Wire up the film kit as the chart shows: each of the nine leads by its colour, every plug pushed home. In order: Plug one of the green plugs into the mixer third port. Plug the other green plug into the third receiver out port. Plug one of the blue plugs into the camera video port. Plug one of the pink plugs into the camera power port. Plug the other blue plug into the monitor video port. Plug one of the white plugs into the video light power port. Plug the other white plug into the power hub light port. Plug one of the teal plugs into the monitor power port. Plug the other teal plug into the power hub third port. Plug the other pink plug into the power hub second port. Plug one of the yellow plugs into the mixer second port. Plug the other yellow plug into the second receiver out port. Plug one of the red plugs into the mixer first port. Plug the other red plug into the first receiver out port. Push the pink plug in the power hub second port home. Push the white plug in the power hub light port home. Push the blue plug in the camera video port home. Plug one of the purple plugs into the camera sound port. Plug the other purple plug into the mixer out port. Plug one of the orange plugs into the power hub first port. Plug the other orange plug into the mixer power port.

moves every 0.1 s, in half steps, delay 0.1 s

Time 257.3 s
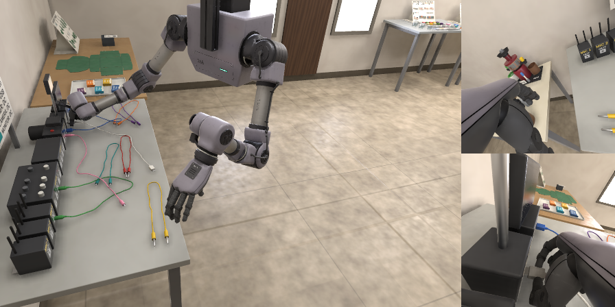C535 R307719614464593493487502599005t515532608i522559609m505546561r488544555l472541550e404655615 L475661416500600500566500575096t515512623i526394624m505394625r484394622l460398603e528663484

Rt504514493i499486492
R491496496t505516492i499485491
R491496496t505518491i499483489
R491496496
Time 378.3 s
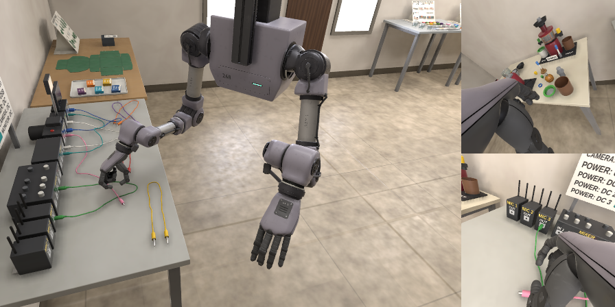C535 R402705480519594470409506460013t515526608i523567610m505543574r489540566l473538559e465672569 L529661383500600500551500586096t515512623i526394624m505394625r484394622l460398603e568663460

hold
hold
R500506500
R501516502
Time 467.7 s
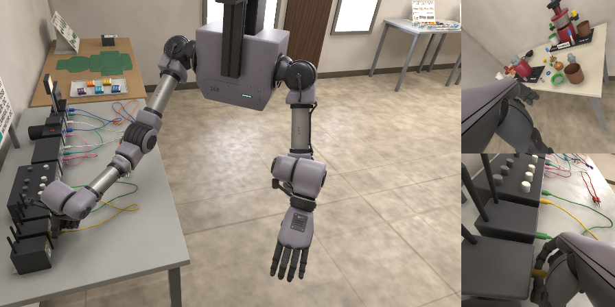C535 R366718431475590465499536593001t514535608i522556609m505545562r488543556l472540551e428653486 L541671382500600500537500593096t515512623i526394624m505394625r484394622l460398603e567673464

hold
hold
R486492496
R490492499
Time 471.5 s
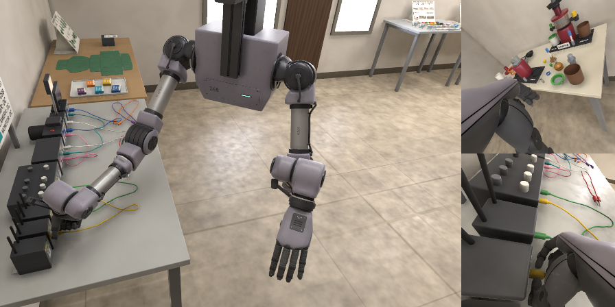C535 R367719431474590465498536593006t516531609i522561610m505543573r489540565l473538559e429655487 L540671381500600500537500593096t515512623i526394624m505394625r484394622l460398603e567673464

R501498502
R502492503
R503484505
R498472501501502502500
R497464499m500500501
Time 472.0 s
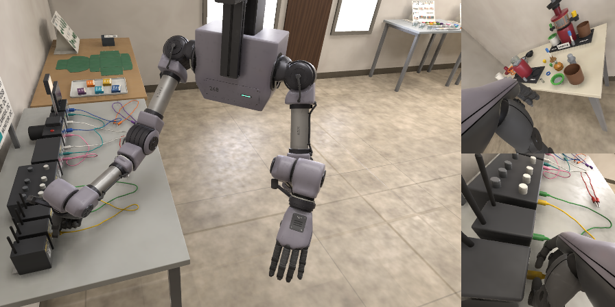C535 R367716432474590465498536593006t516531609i522561610m505543573r489540565l473538559e430656488 L540671381500600500537500593096t515512623i526394624m505394625r484394622l460398603e567673464

R502458499502498499500
R510462506504494500500r500500501
R520472514505490501500
R528486516508490502500
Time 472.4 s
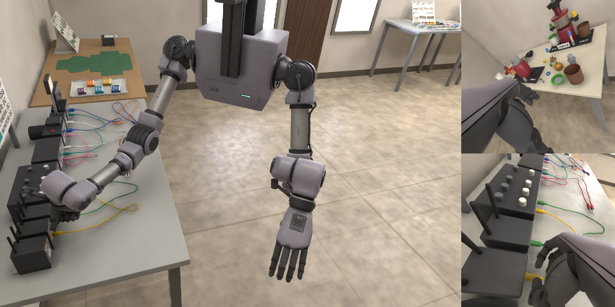C535 R368708433474590466496534594006t516531609i522561610m505543574r489540566l473538559e431659490 L540671381500600500537500593096t515512623i526394624m505394625r484394622l460398603e567673464

R526496513508492502500
R518498508505494501500
R508500505503498501500
hold
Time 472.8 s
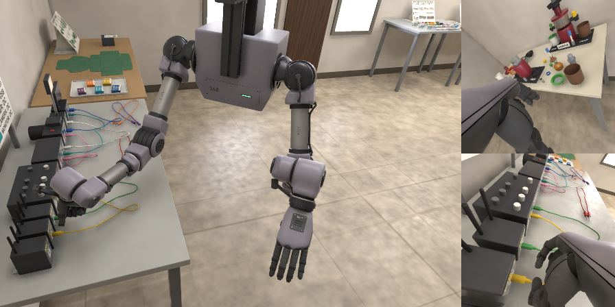C535 R373706436475591469490530595006t516531609i522561610m505543574r489540566l473538559e435661492 L540671381500600500537500593096t515512623i526394624m505394625r484394622l460398603e567673464

R500500500
hold
R500498500 L500498500
R500488500e500488500 L500488500e500488500
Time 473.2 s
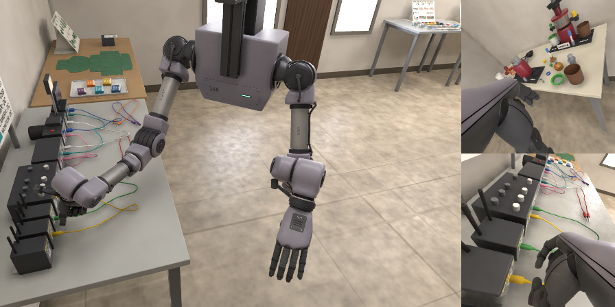C535 R373706436474592469490530595006t516531609i522561610m505543574r489540566l473538559e435661492 L540671381500600500537500593096t515512623i526394624m505394625r484394622l460398603e567673463

R500472500e500470500 L500472500e500472500
R499460498e500458500 L499458498e500458500
R500460500e500456500 L500458500e501458502
R500468500e500466500 L500468500e501466502
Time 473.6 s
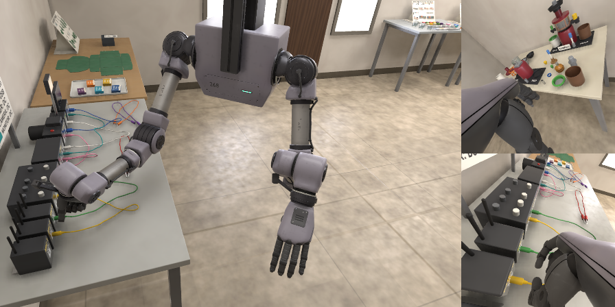C535 R373700436474591469490530595006t516531609i522561610m505543574r489540566l473538559e435654492 L540664381500600500537500593096t515512623i526394624m505394625r484394622l460398603e567665463

R500482500 L500484500
hold
hold
hold
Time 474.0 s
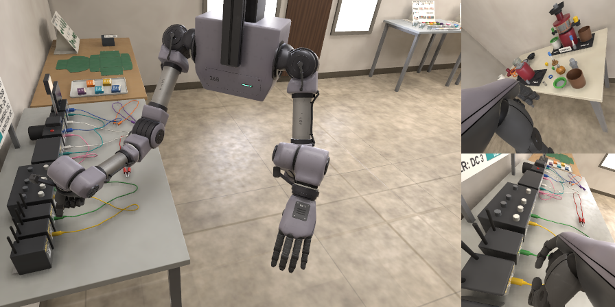C535 R373697436474592469490530595006t516531609i522561610m505543574r489540566l473538559e435652492 L540661381500600500537500593096t515512623i526394624m505394625r484394622l460398603e567663463

R500500500
hold
R502502503500496500500
R502502508497492499500
R503504512496484498500
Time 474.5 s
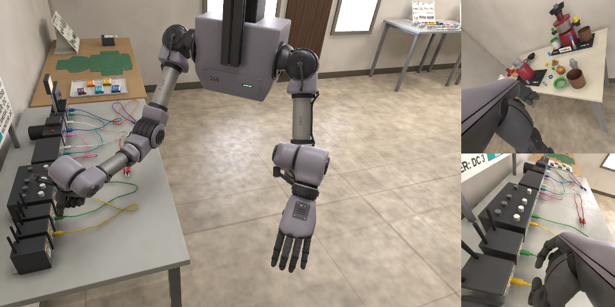C535 R373697436475591468488530595006t516531609i522561610m505543574r489540566l473538559e435652492 L540661381500600500537500593096t515512623i526394624m505394625r484394622l460398603e567663463

R503504517496478498500
R505506520496472498500
R505506525496470498500
R505506527496468498500
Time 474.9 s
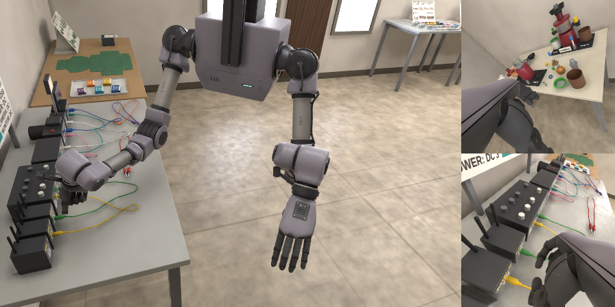C535 R375698440485591461470533589006t516531609i522561610m505543574r489540566l473538559e436659502 L540661381500600500537500593096t515512623i526394624m505394625r484394622l460398603e567663463

R506506526495468499500
R505508525496468500500
R505510525496468500500
R504508523497468502500
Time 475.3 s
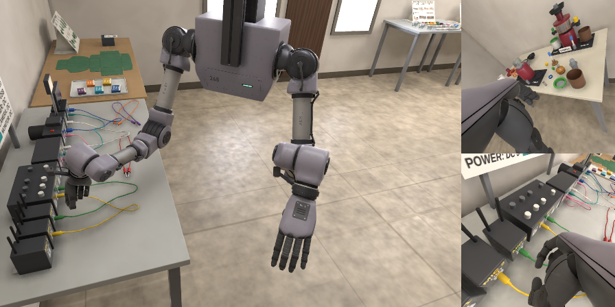C535 R376700446495589455450536578006t516531609i522561610m505543574r489540566l473538559e437665512 L540661381500600500537500593096t515512623i526394624m505394625r484394622l460398603e567663463

R504506523498466504500
R505506520499468503500
R505508520499468503500
R505506520498468504500
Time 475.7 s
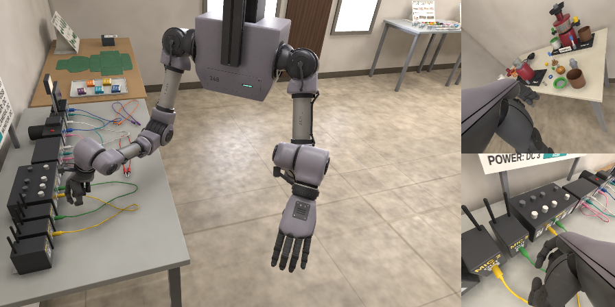C535 R378701450504589455431536563006t516531609i522561610m505543574r489540566l473538559e438668522 L540661381500600500537500593096t515512623i526394624m505394625r484394622l460398603e567663463

R506506522498468504500
R505506520499468505500
R505504520499468505500
R505504520499470505500
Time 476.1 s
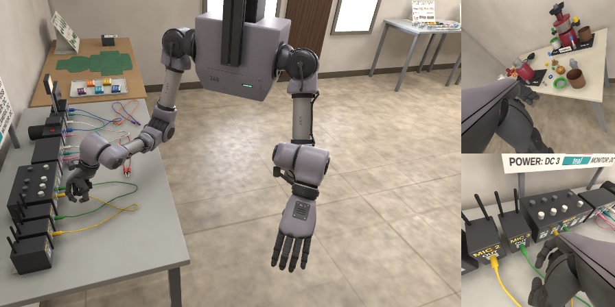C535 R379702455512589455417533544006t516531609i522561610m505543574r489540566l473538559e438670533 L540661381500600500537500593096t515512623i526394624m505394625r484394622l460398603e567663463

R504506519500470507500
R506508518498468508500
R507506519498468508500
R505506520500470507500
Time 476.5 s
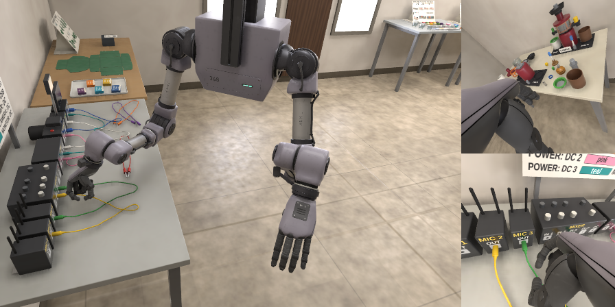C535 R381703459517589458407528523006t516531609i522561610m505543574r489540566l473538559e437670543 L540661381500600500537500593096t515512623i526394624m505394625r484394622l460398603e567663463

R506506518500468507500
R506504518499468510500
R507504519499468510500
R507504519500468507500
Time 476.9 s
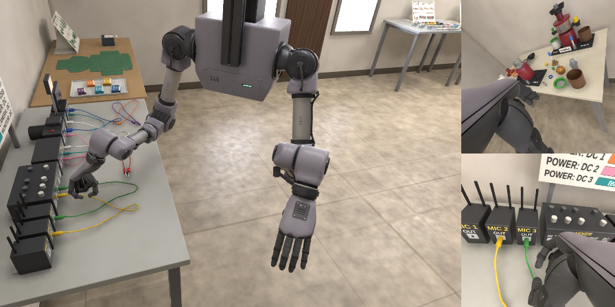C535 R382705463520591463402522499006t516531609i522561610m505543574r489540566l473538559e436670553 L540661381500600500537500593096t515512623i526394624m505394625r484394622l460398603e567663463

R505506520500470507500
R507506519499470510500
R508506518499470510500
R507504517499468510500
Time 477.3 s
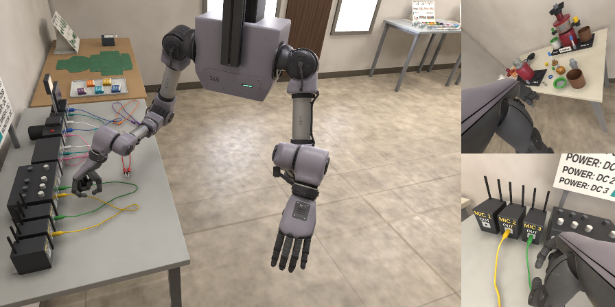C535 R384706468522592468404515477006t516531609i522561610m505543574r489540566l473538559e433667563 L540661381500600500537500593096t515512623i526394624m505394625r484394622l460398603e567663463

R507506517499470510500
R505506516499472510500
R505504513498476508500
R503502510499480505500
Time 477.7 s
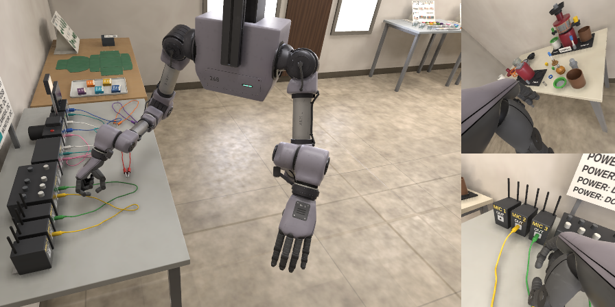C535 R385707471522593472410508457006t516531609i522561610m505543574r489540566l473538559e431664570 L540661381500600500537500593096t515512623i526394624m505394625r484394622l460398603e567663463

R502502511499486503500
R500500504499492503500
hold
R500500500
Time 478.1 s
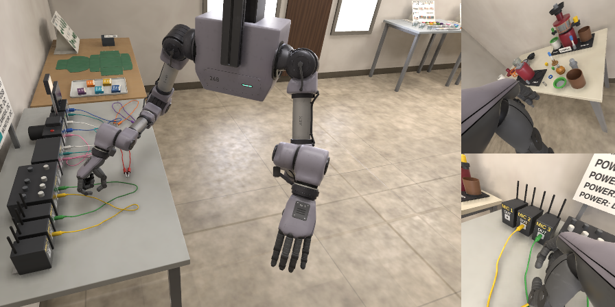C535 R385707472522594473413506451006t516531609i522561610m505543574r489540566l473538559e429662573 L540661381500600500537500593096t515512623i526394624m505394625r484394622l460398603e567663463

hold
hold
hold
B499501498
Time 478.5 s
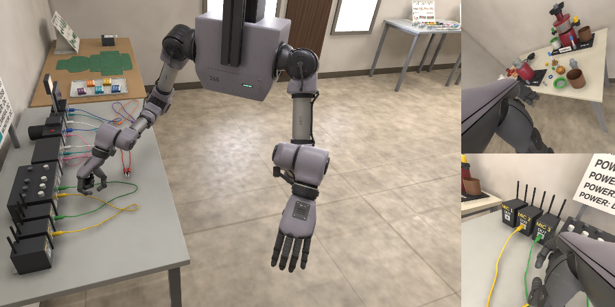C535 R385707472522594473413506451006t516531609i522561610m505543574r489540566l473538559e429662573 L540661381500600500537500593096t515512623i526394624m505394625r484394622l460398603e567663463

B497502488
B493505472
B488509456
B484511444
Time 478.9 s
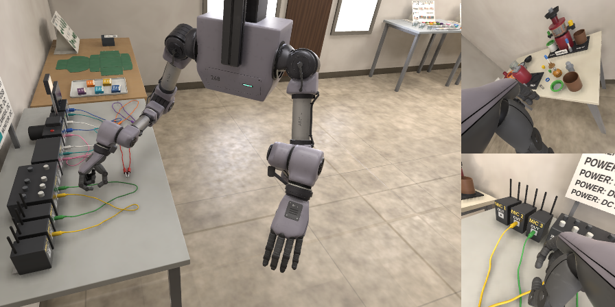C535 R384707484520594471410506457006t516531609i522561610m505543574r489540566l473538559e435662581 L531661381500600500544500590096t515512623i526394624m505394625r484394622l460398603e564663461

R503502501 B482513435
L501500502 B482514432
B482514432
B483513435
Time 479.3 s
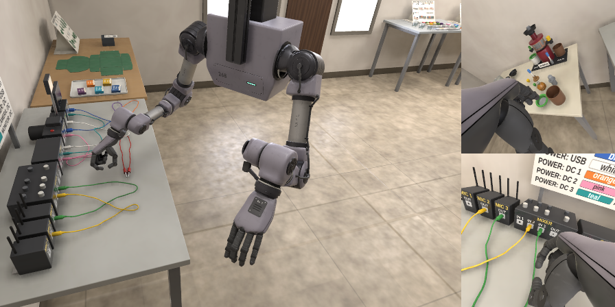C535 R385707515514594468403506476006t516531609i522561610m505543574r489540566l473538559e455662601 L510661386500600500561500579096t515512623i526394624m505394625r484394622l460398603e558663457

B485512441
B488510453
B491507468
B495503484
